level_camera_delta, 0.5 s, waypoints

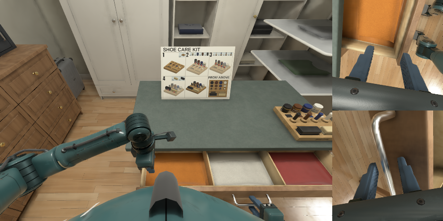R 342 664 140, -1 67 75, -1 -75 67, 32. L -52 508 236, 10 99 0, 1 -1 -100, 44. Base. Head 0 45. Camera 1425, 0 71 71, 100 0 0

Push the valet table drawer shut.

R500500500500500500484 B500500500 E500500
